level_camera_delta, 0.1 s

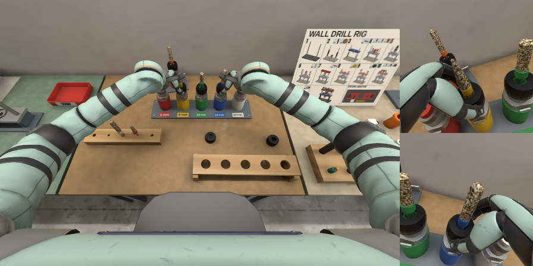R 92 469 467, -45 88 12, 28 1 96, 38, tips 11 13 104, 20 64 105, 6 63 105. L -76 469 468, 45 89 10, 23 -1 -97, 38, tips 14 -13 104, 20 -63 105, 6 -64 105. Base. Head 0 56. Camera 1395, 0 87 49, 100 0 0

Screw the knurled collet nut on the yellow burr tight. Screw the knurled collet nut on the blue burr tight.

R499499500501550499485t503514497i499492498m500491498 L499500501499552499485t499489499i499506499m500507499 B500500500
